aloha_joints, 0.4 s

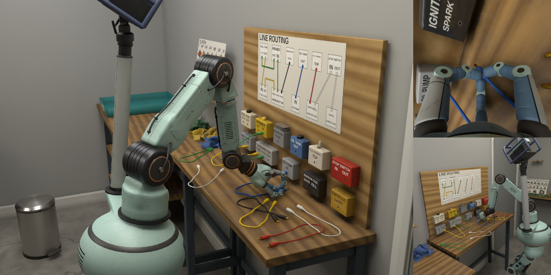R joints -24 35 127 -137 46 -12, 518 116 12, 78 -16 -61, -60 12 -79, 7, tips 0 -9 129, 12 4 133, -13 4 132. Torso joints 280. Base. Camera -280 -1251 714, 32 90 -29, 94 -35 -2
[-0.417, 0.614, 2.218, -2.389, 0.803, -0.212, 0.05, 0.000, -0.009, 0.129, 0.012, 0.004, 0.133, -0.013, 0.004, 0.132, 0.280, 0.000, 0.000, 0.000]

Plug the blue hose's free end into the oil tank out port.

[-0.425, 0.580, 2.234, -2.369, 0.812, -0.234, 0.00, 0.000, -0.008, 0.130, -0.001, 0.001, 0.123, 0.001, 0.001, 0.123, 0.280, 0.000, 0.000, 0.000]
